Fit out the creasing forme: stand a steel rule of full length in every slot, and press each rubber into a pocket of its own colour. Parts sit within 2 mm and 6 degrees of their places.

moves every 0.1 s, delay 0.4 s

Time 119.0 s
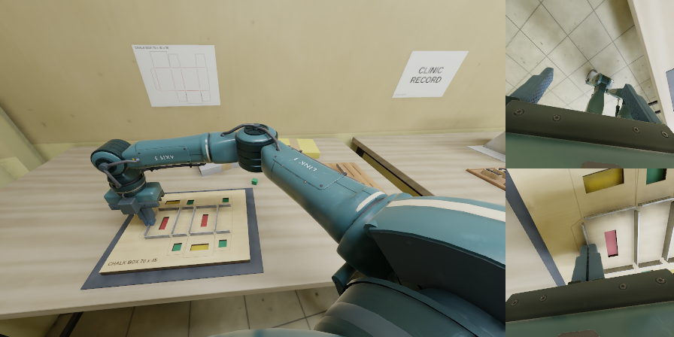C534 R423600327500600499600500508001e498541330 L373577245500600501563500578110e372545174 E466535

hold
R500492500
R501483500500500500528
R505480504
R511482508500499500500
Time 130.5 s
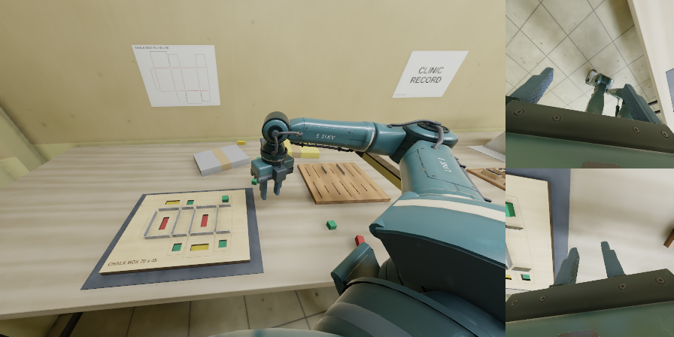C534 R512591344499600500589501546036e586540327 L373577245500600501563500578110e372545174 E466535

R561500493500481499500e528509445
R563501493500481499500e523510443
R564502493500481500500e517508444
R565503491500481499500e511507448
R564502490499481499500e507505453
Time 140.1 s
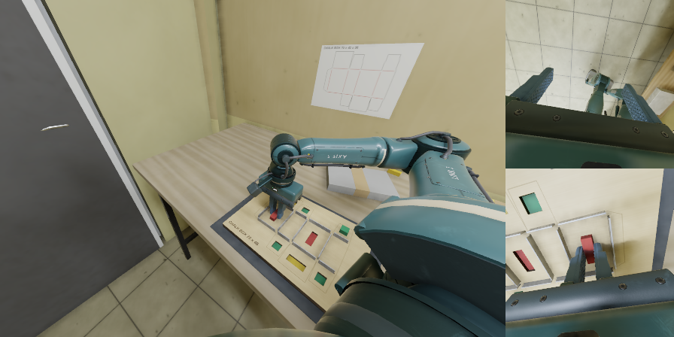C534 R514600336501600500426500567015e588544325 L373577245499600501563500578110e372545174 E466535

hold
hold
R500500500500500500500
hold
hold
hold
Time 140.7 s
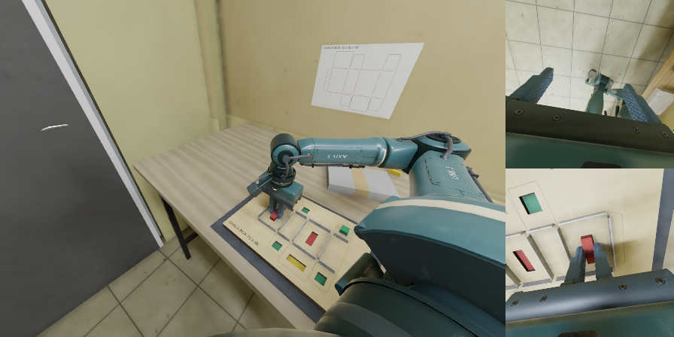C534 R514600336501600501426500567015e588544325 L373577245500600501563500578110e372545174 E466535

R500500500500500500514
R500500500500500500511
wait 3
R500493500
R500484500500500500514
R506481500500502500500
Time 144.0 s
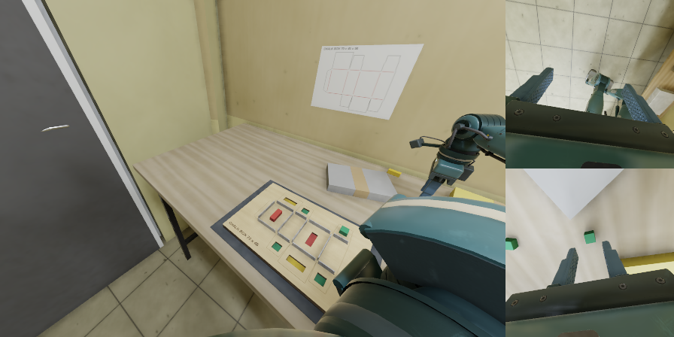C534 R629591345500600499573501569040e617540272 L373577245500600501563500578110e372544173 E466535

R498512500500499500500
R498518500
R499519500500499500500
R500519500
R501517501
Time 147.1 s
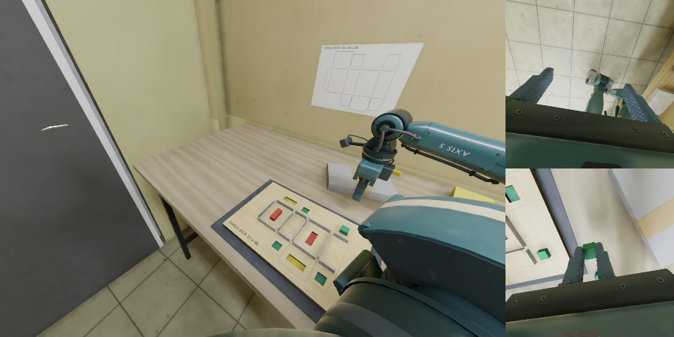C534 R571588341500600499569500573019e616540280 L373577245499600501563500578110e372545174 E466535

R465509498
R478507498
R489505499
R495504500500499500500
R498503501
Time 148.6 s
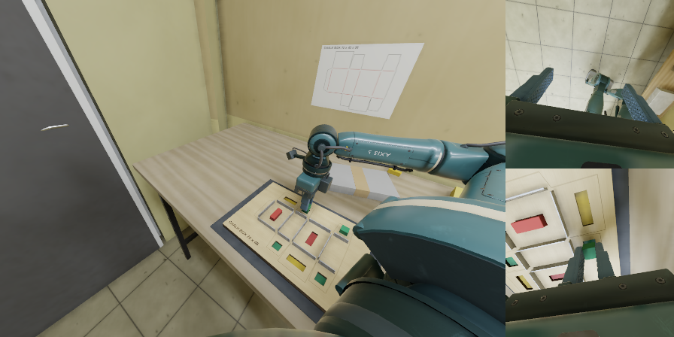C534 R537597339501600499567500574019e604542308 L373577245500600501563500578110e372545174 E466535

R500505499
R500507500
R500506500
hold
R500504500
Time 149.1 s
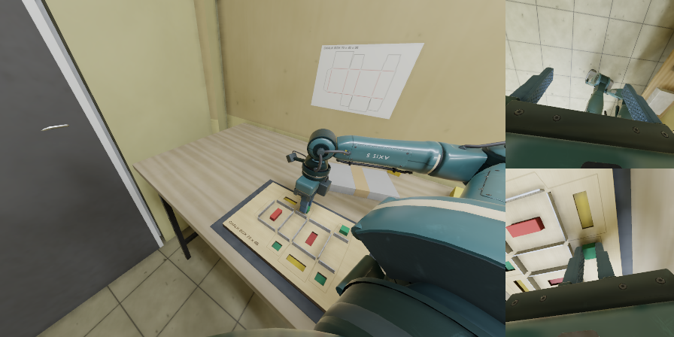C534 R537600340500600499567501574019e604542308 L373577245499600501563500578110e372545174 E466535

R500502500
hold
hold
R500500500
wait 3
R500500500500500500515
R500500500500500500510
hold
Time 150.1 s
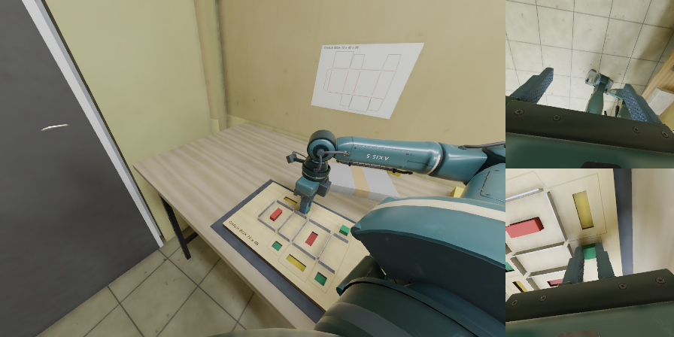C534 R537600340500600499567501574019e604542308 L373577245500600501563500578110e372545174 E466535

hold
R500497500
R501488501
R503482502501501500535
R508481505501504501500
R516485510502509502500
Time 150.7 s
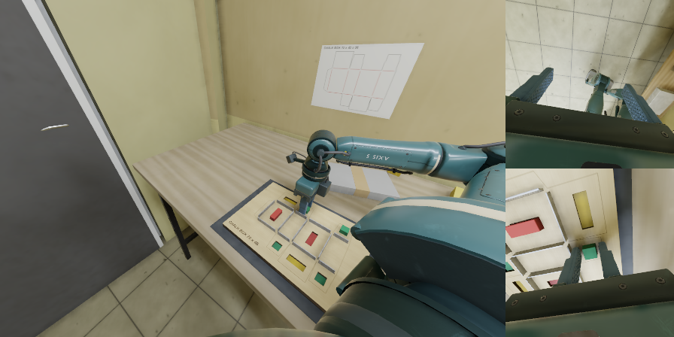C534 R537600340500600499567501574029e604542308 L373577245500600501563500578110e372545174 E466535

R529490516503515503500
R542494523505521504500
R551498528508526505500
R558500533509530505500e515499464
R559499534510530504500e509502473
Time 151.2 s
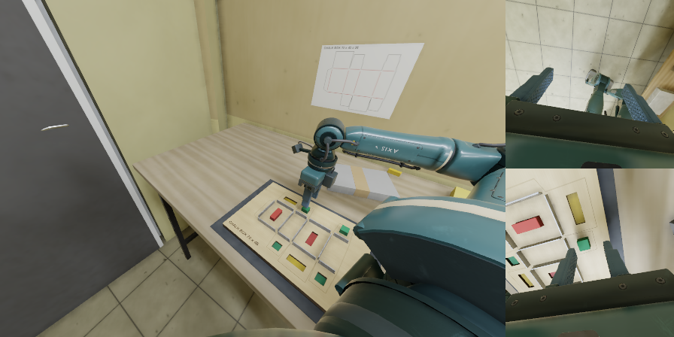C534 R540592342498600501572500570048e606541305 L373577245500600501563500578110e372545174 E466535

R561499534510531502500e507501478
R562500530511531501500e505499481
R562501528511530500500e504500485
R564500528511531499500e502501492
R564499529511531498500
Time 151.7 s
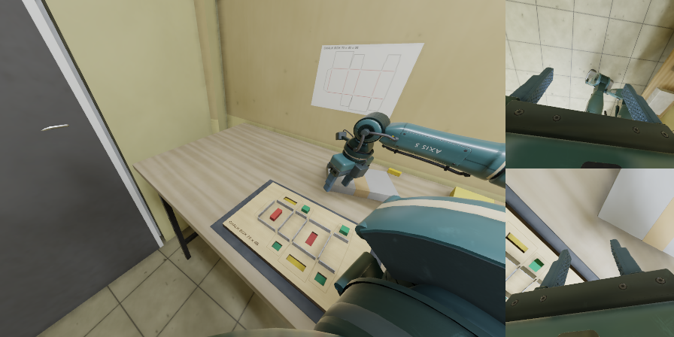C534 R567591357494598517596501529064e614540287 L373577245500600501563500578110e372545174 E466535

R565498530510531496500
R566496531510531495500e496500516
R565496531510530494500e494502523
R563496529509529493500e492503527
R554497526507526493500
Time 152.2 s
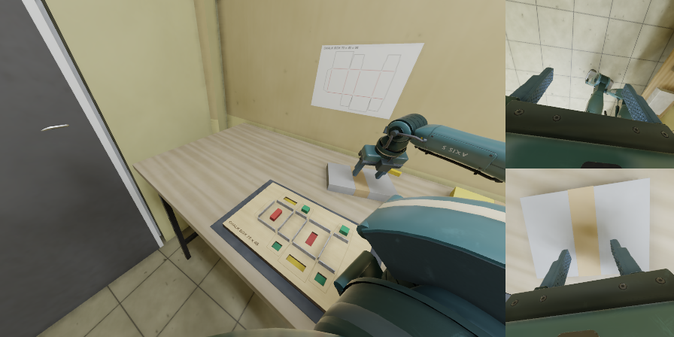C534 R600591372509593535596501472064e616540281 L373577245500600501563500578110e372545173 E466535

R542498521505521494500
R527499514504514496500
R515499509502508497500
R506499505501504498500
hold
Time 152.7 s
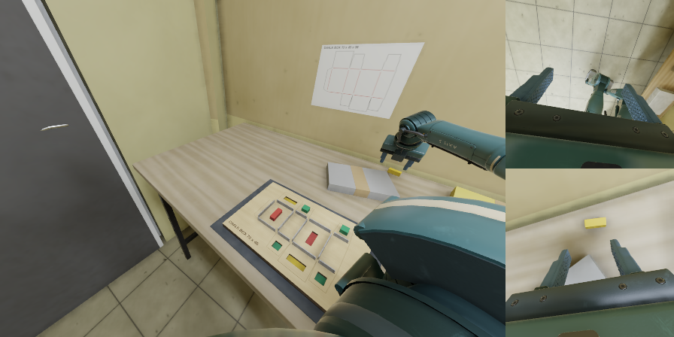C534 R634589387538585536568501427064e612540293 L373577245500600501563500578110e372545174 E466535

hold
hold
hold
R503507502500498500500
R505514504500495500500
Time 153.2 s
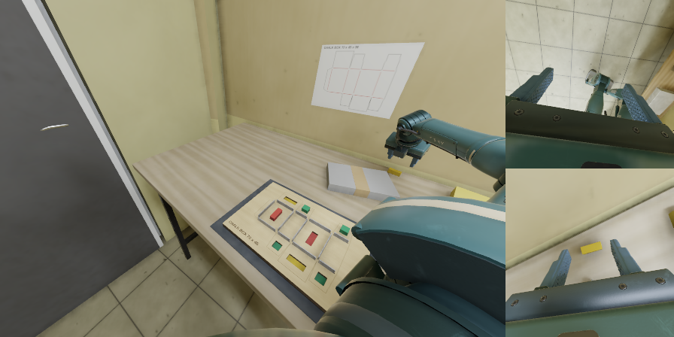C534 R643589392547582533556501417064e609540299 L373577245500600501563500578110e372545174 E466535

R506518505500494500500
R506519505500495500500
R503520504
R499519502500499500500
R499514500
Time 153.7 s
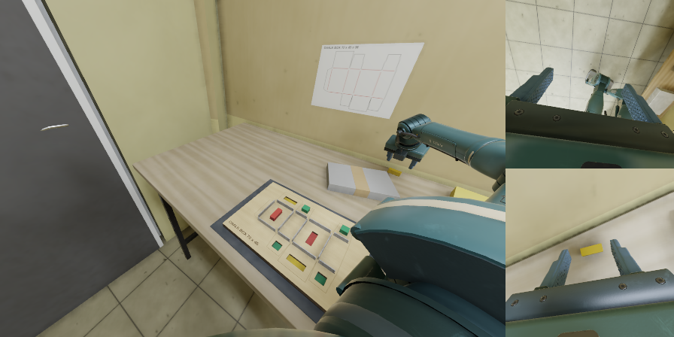C534 R644593393545582535560501420064e609541300 L373577245500600501563500578110e372545174 E466535

R500508500500500500460
R500504500500500500460
R499502500500500500460
R500500500500500500460
R500500500500500500460
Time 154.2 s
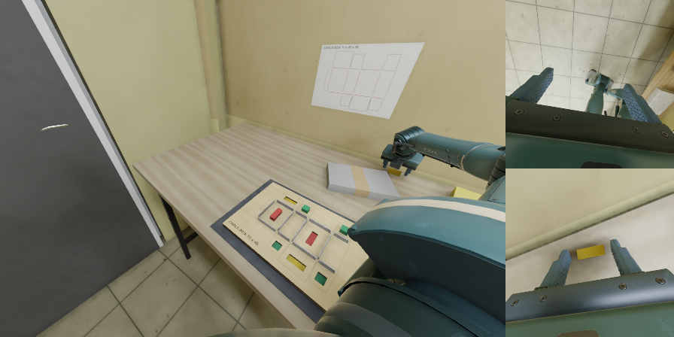C534 R645602394544582536563500422064e608541302 L373577245500600501563500578110e372545174 E466535

R500500500500500500490
R500498500500500500490
R499488500500500500490
R498478500500499500500
R493474498500496500500
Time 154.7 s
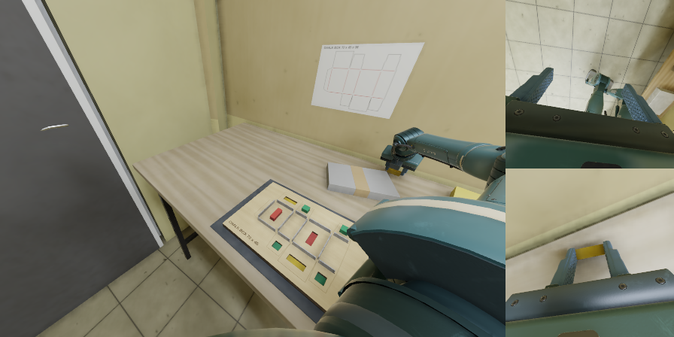C534 R645602394544582536563501422043e608541302 L373577245500600501563500578110e372545174 E466535

R487475495500491500500e509499483
R478479494500482500500e511499476
R470484493500474500500e512500472
R458489491500467500500
R450494489500462501500
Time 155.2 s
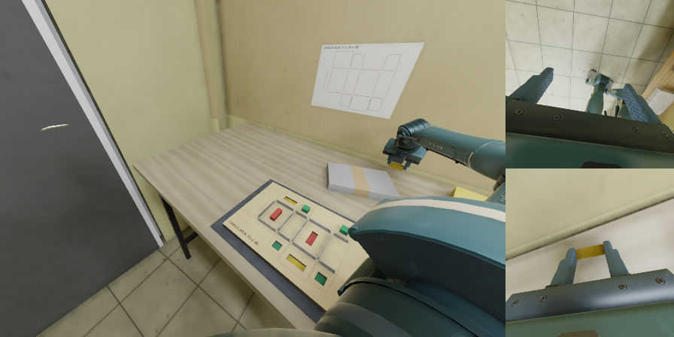C534 R643594393543582538566500425043e609540300 L373577245499600501563500578110e372545174 E466535

R445497486500459501500
R445498485500459501500e506507477
R445498484499459501500
R446498484499458501500
R444499482500458500500
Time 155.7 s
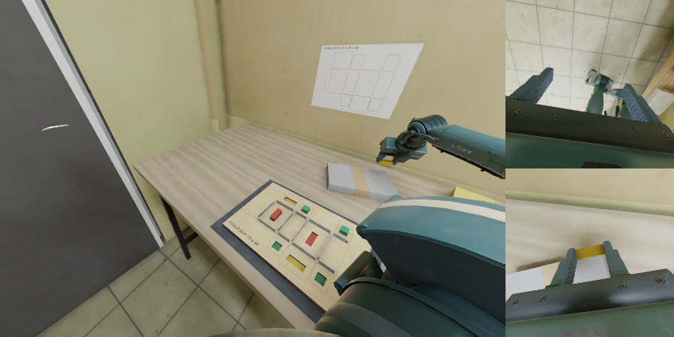C534 R623587388516582555596500471043e615540285 L373577245500600501563500578110e372545174 E466535

R444501480500458500500e500509500
R444501480499458501500e498510509
R445501481499458501500e497508514
R445501479500458501500e496503518
R447501476500458500500e495503520
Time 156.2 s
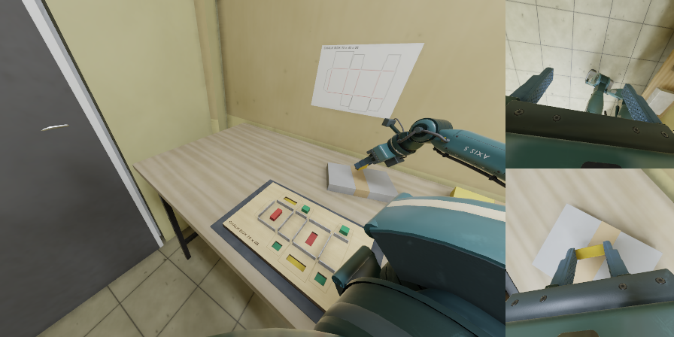C534 R594586379475582551590500545043e617543277 L373577245499600501563500578110e372545174 E466535

R451500477499459500500
R452501478499459500500
R452501479499459500500
R451501479500459501500
R451504478500459501500
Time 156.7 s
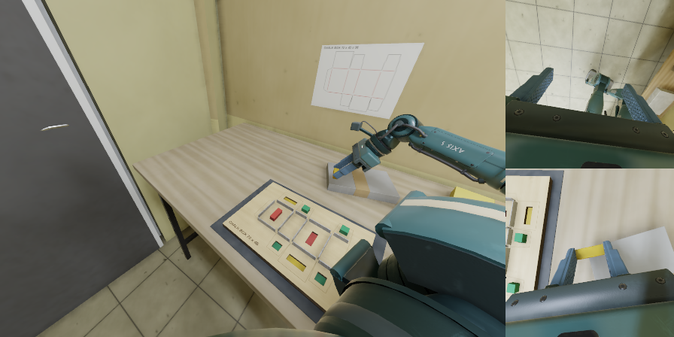C534 R566586368447582519534500594043e615546284 L373577245500600501563500578110e372545174 E466535

R454508478500461500500
R459511480500465500500
R466512483499470500500
R477510488500479500500
R487507493500487500500
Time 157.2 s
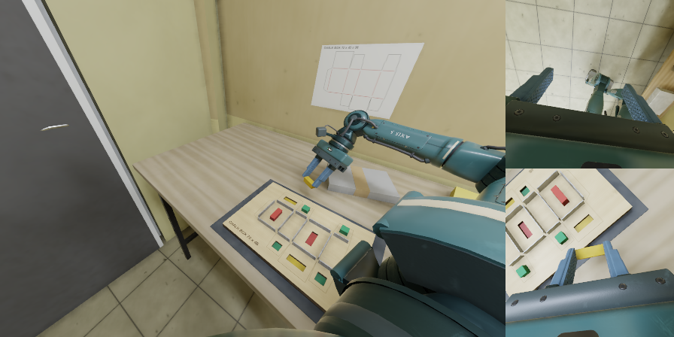C534 R543587358446582481466500594043e608544303 L373577245499600501563500578110e372545174 E466535

R494505496500494500500
R498504499
hold
hold
hold
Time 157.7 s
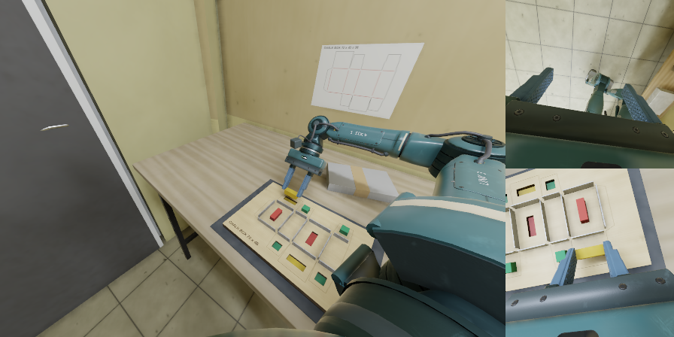C534 R527593351462582457426501567043e597542317 L373577245499600501563500578110e372545174 E466535

R501504500
R501508500
R502509500
R501507500
R501506500
R500505500
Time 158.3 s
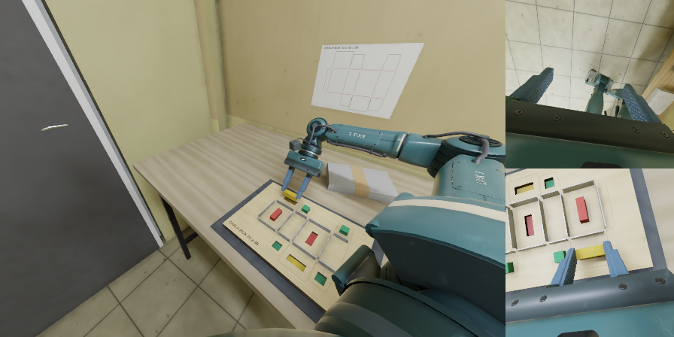C534 R527595350462582457426501567043e597543318 L373577245500600501563500578110e372545174 E466535

R500505500
R500505500
R499506500
R499506500
R500506500
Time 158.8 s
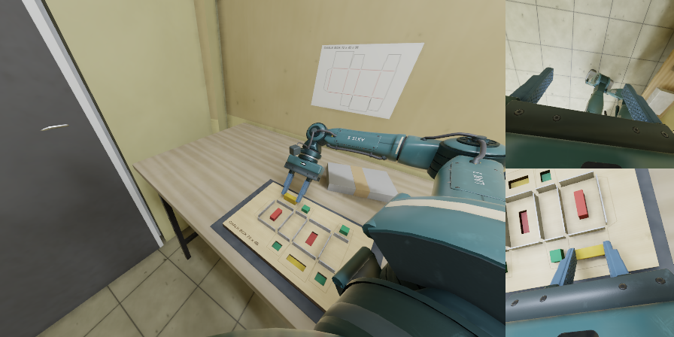C534 R527598350462582457426501567043e597543317 L373577245500600501563500578110e372545174 E466535

R500507500
R500505500
R500502500
hold
hold
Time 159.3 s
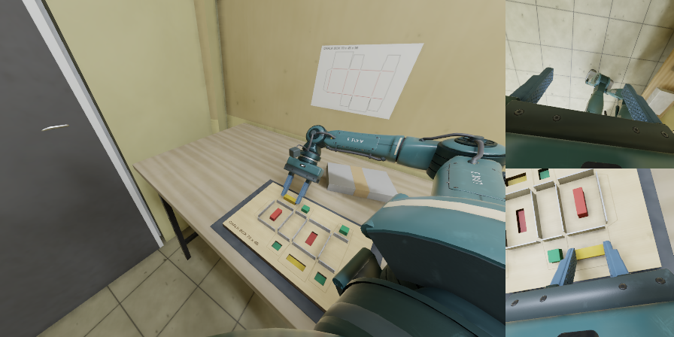C534 R527600351462582457426500567043e597543318 L373577245500600501563500578110e372545174 E466535

R500500500500500500500
hold
hold
hold
R500500500500500500514
R500500500500500500511
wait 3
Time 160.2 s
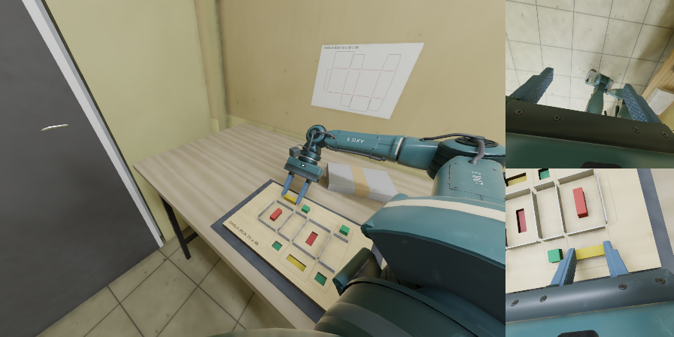C534 R527600350462582457426500567043e597543318 L373577245500600501563500578110e372545174 E466535

R500498500
R501494500
R500492499
R498493498
R498496499
hold
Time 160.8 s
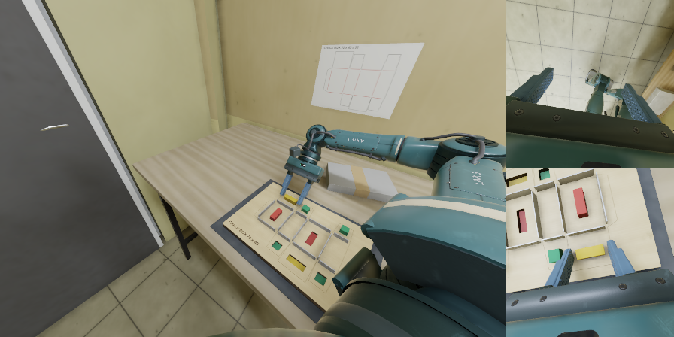C534 R527599350462582457426501567054e597543318 L373577245500600501563500578110e372545174 E466535

hold
R500500500500500500460
R500500500500500499460
R500500500500500499460
R500500500500500500460
hold
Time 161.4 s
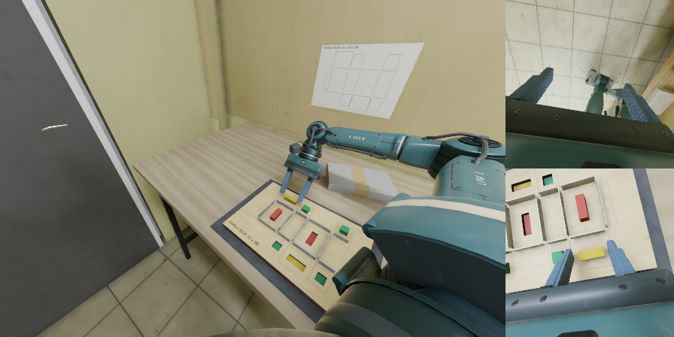C534 R527597350462582457426500567054e597543317 L373577245500600501563500578110e372545174 E466535

hold
hold
hold
hold
R499502499
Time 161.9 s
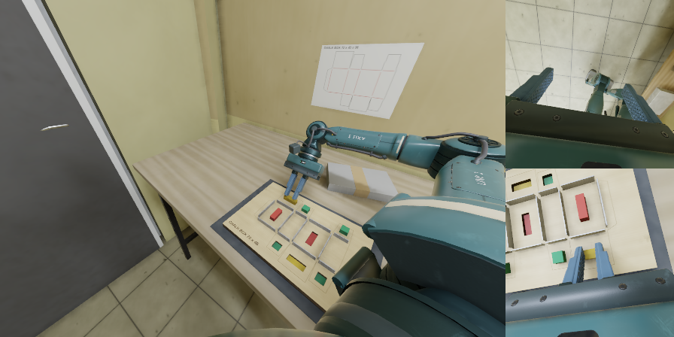C534 R527596350463582457426501567014e597543317 L373577245500600501563500578110e372545174 E466535

R499504499
R499506499
R499507500
R499509500
R499510499
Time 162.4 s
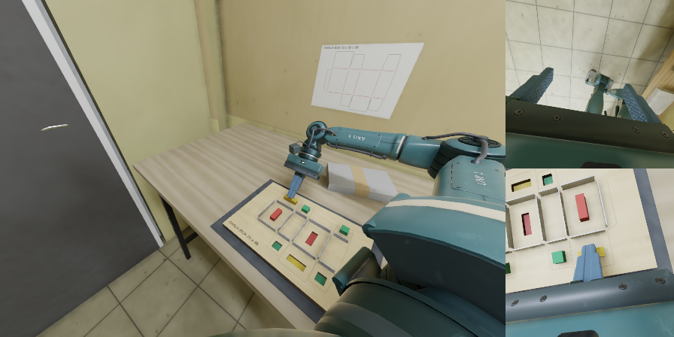C534 R527597350462582457426501567000e597543317 L373577245500600501563500578110e372545174 E466535

R499511499
hold
R500507500
R500503500
R500502500
hold
R500502500
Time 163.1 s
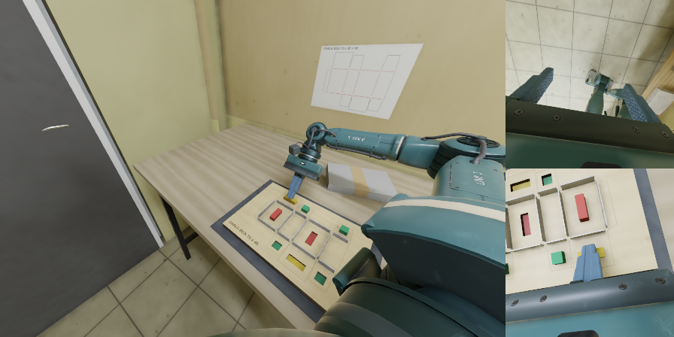C534 R527597350462582457426500567000e597543318 L373577245500600501563500578110e372545174 E466535

hold
R501501500500500500536
R506498502501503499500
R513493504502507498500
R526486507504515496500
R539482510506523493500
R551486511506530491500
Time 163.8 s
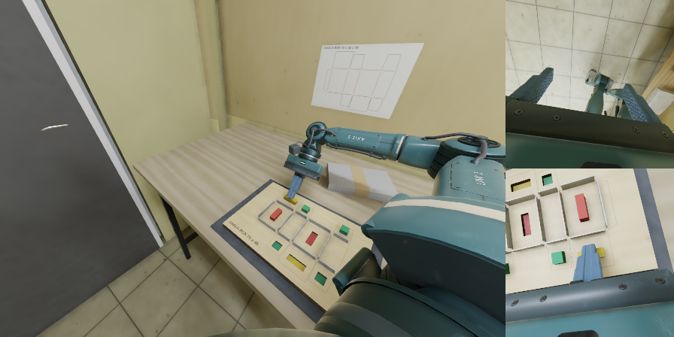C534 R527597350462582457426501567000e597543317 L373577245500600501563500578110e372545174 E466535

R561493512506535489500
R566499513504537487500e519504458
R569502515503538486500e514504467
R568503515501538486500e509501475
R568502513499537486500e507496482
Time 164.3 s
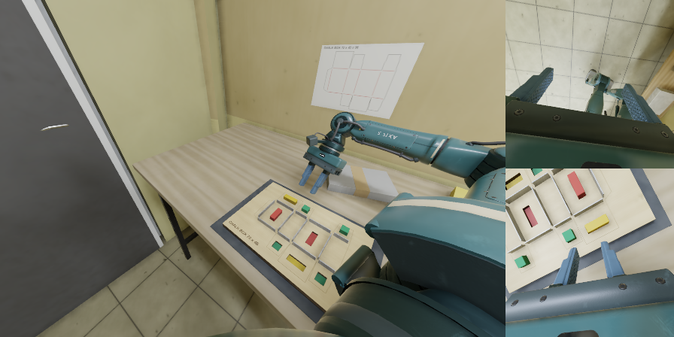C534 R543590354460589477452501588036e607543304 L373577245500600501563500578110e372545174 E466535

R569501510497538486500e504495489
R568501508495538486500e501496495
R562501506494534488500e499496502
R553501505494529490500e498496507
R538500505495521493500
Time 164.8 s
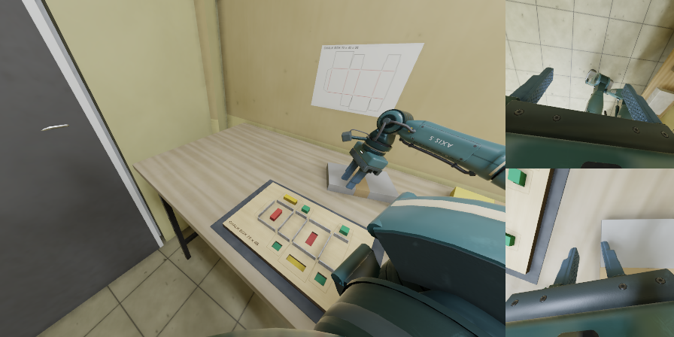C534 R579591360477597503519501598036e614543287 L373577245500600501563500578110e372545174 E466535

R523500505496513495500
R510500504498507497500
R503500502
hold
hold
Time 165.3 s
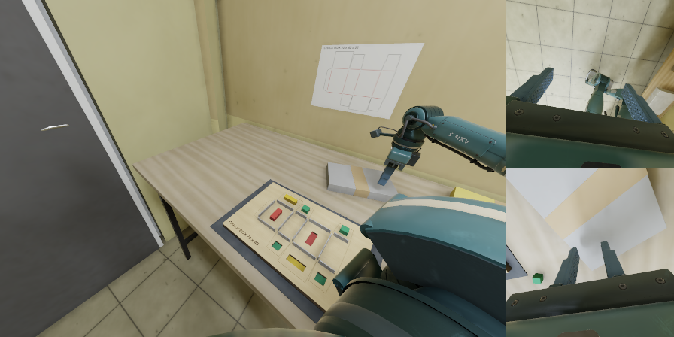C534 R609590363498600501570501571036e614541287 L373577245499600501563500578110e372545174 E466535

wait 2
B500500499
B501501494
B502502487
B504504478
B505505470
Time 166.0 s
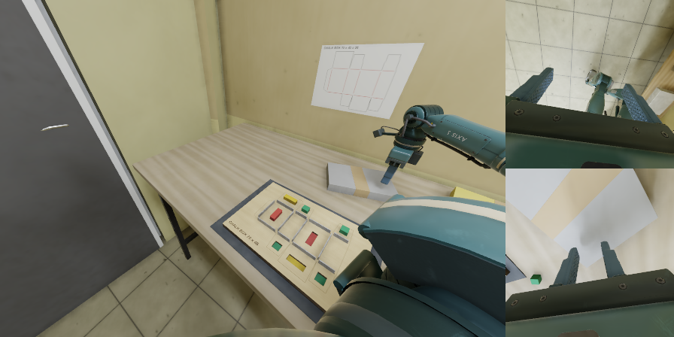C534 R612590363500600499574500567036e613541289 L373577245500600501563500578110e372545174 E466535

B507506462
B508506455
B509507448
B510509442
B511510437
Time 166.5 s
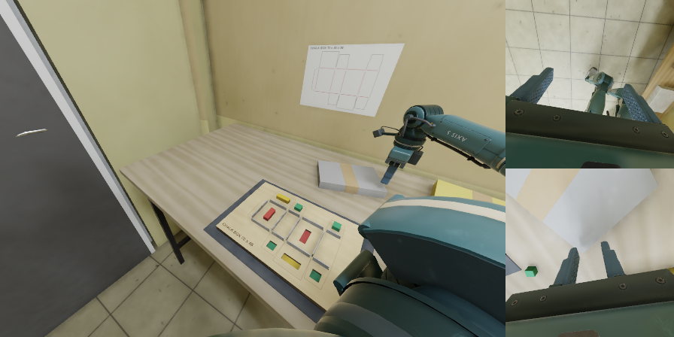C534 R612590363500600499574500567036e613541291 L373577245500600501563500578110e373545172 E466535

B512510431
B513510427
B514511422
B514512420
B514512418
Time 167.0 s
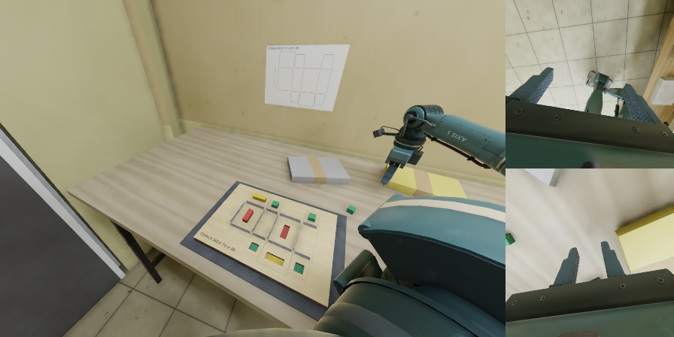C534 R612590363500600499574500567036e613541292 L373577245500600501563500578110e374545170 E466535

B515512416
B515512415
B515513415
B515512417
B515512419
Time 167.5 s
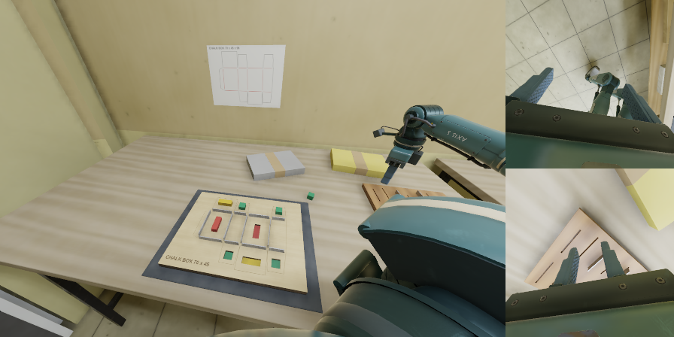C534 R612590363500600499574500567036e612541293 L373577245500600501563500578110e375545170 E466535

B514511422
B513511424
B512511428
B512510433
B511509438
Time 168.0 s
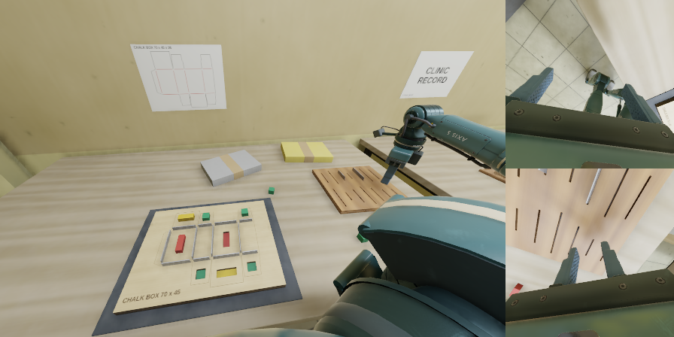C534 R612591363500600499574500567036e613541292 L373577245500600500563500578110e375545170 E466535

B509508446
B508507453
B507506459
B506505466
B504504475
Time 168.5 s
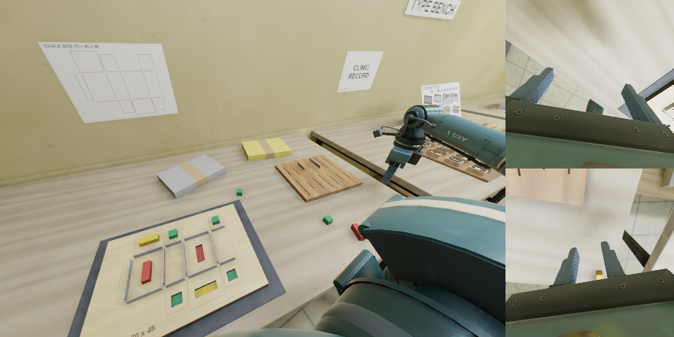C534 R612591363500600499574500567036e613541291 L373577245500600500563500578110e374545171 E466535

B503503483
B502502491
hold
hold
hold
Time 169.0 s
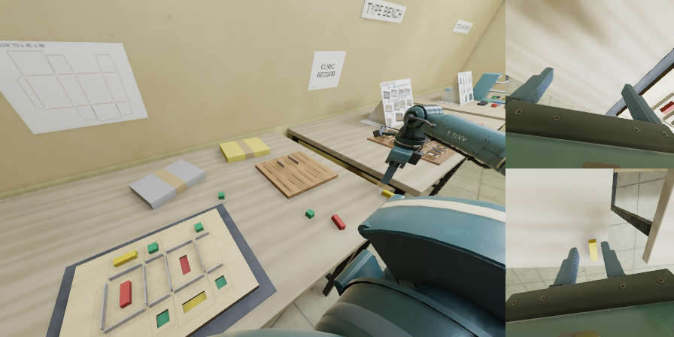C534 R612591363500600499574500567036e613541290 L373577245500600500563500578110e373545173 E466535

hold
hold
R504506497500502500500
R507513493500504500500
R509517491500505500500
R508519492500505500500
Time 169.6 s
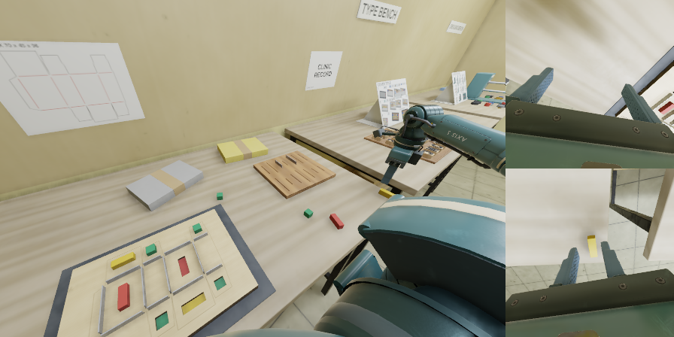C534 R612591363500600499574500567036e614541289 L373577245500600501563500578110e372545174 E466535

R505518495
R502516498
R500512500
R500509501500500500464
R500504501
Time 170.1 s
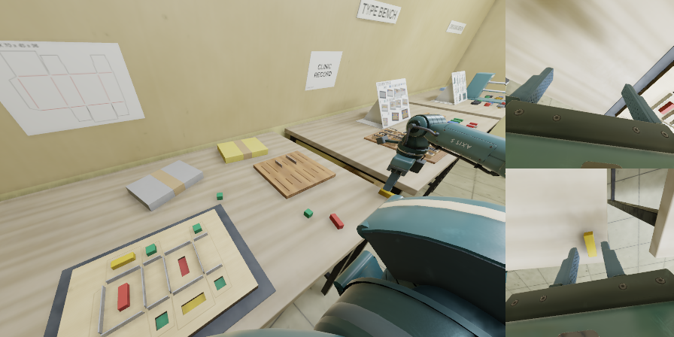C534 R615597360500600499579500562036e615541286 L373577245500600501563500578110e372545174 E466535

hold
hold
hold
hold
R500498500
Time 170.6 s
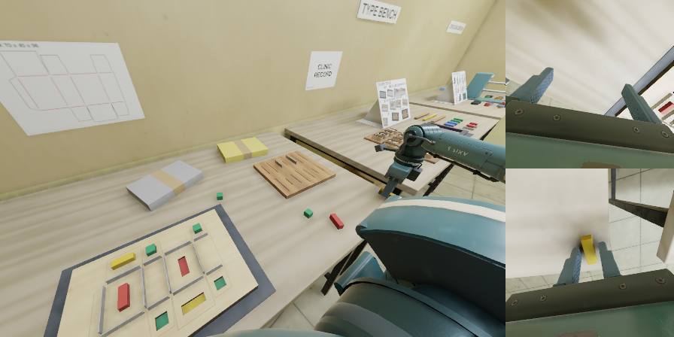C534 R615603360500600499579500561025e614541286 L373577245500600501563500578110e372545173 E466535

R501489499
R500479498
R494475498500499500500e501502498
R484478498500497500500
R469482498500493500500
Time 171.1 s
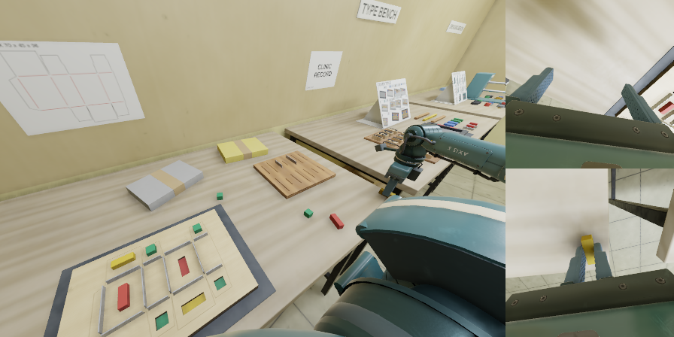C534 R615602360500600499579500561015e615541286 L373577245500600501563500578110e372545173 E466535

R455485495499489500500
R442490493499486500500
R434494491500484500500e497503511
R432497488500484501500
R430498484500484501500
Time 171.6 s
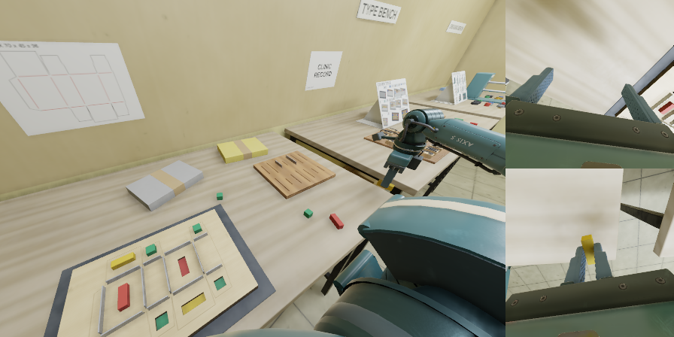C534 R606591359501600500574500567015e615541285 L373577245499600501563500578110e372545174 E466535

R431500480499483501500
R433501479499483501500
R436500478499484501500
R439498476500484501500
R440499475500483500500
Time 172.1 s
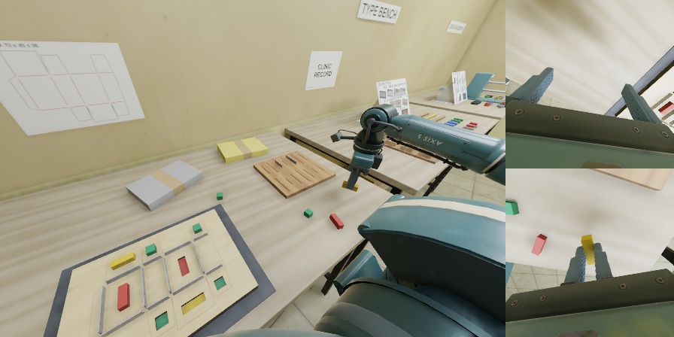C534 R571588352501600500552499585015e613541290 L373577245499600501563500578110e372545174 E466535

R441502474500483500500
R441504472499483501500
R443504469499484501500e465502541 Le499500500
R445502466500484501500
R446500465500484501500
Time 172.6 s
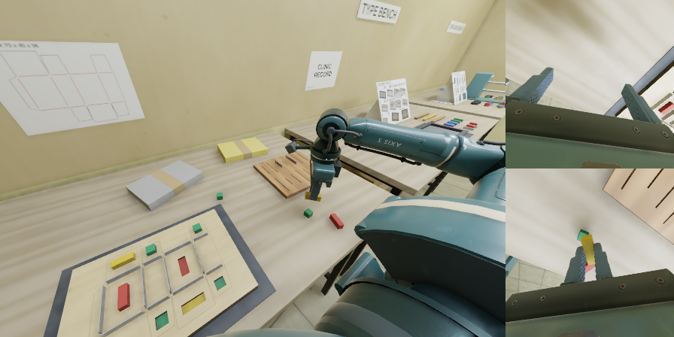C534 R538588340502600500523500597015e606541306 L373577245499600501563500578110e372545174 E466535

R446501461499484500500
R446501458499483500500e433499537
R447499454500483501500
R451497453500484501500
R452500448500484501500
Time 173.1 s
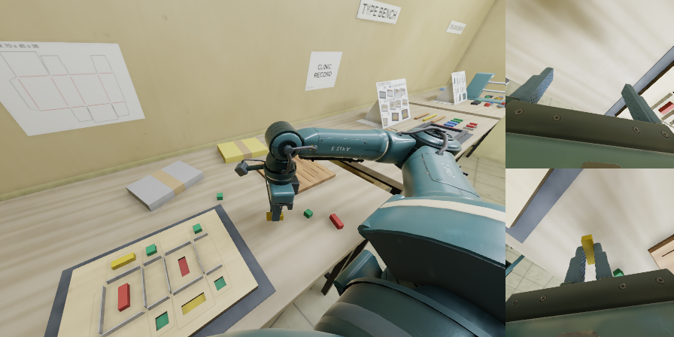C534 R508589323501600500493500600015e585543328 L373577245499600501563500578110e372545174 E466535

R454504446499484500500
R458509449499485500500
R466511459500488501500e438502489
R477509471500492501500
R486506483499494501500
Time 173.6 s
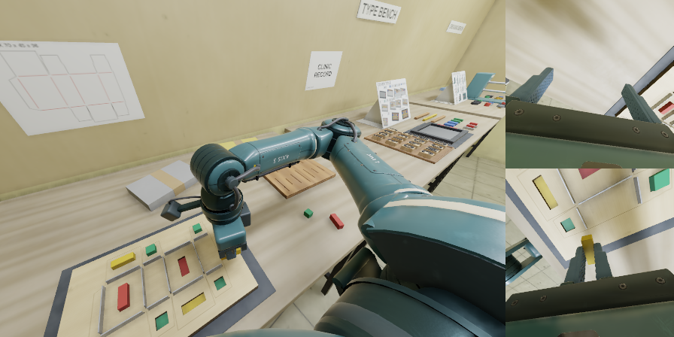C534 R482589297501600501463500593015e545542342 L373577245499600501563500578110e372545174 E466535

R493504493
R497504499
hold
hold
hold
